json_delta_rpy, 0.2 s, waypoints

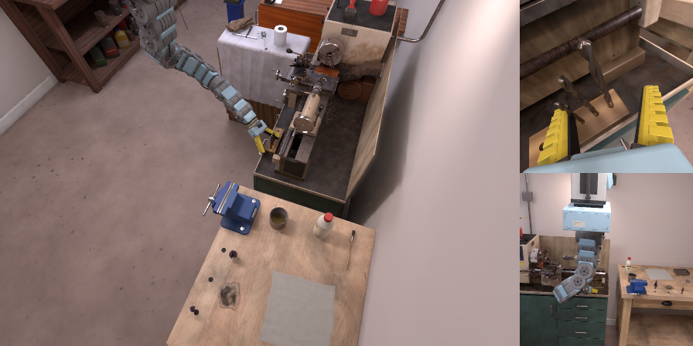R 557 14 -18, 78 -26 -58, -32 -95 0, 92. Base. Camera 802 -797 1117, -18 48 -86, 94 35 0

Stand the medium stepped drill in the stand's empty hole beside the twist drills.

{"arm": {"position": {"x": 0.3, "y": -28.8, "z": 0.6}, "rotation": {"roll": -0.1, "pitch": 0.1, "yaw": -0.1}}}
